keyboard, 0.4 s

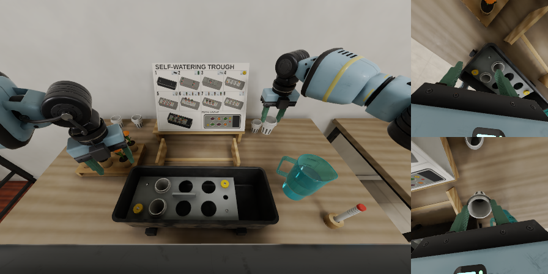R 260 375 467, 1 100 1, 100 -1 1, 49. L -264 371 249, 0 100 0, 87 0 48, 74. Base. Head 0 46. Camera 1412, 0 72 70, 100 0 0

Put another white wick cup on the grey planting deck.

R> a71 r6 s44 x10
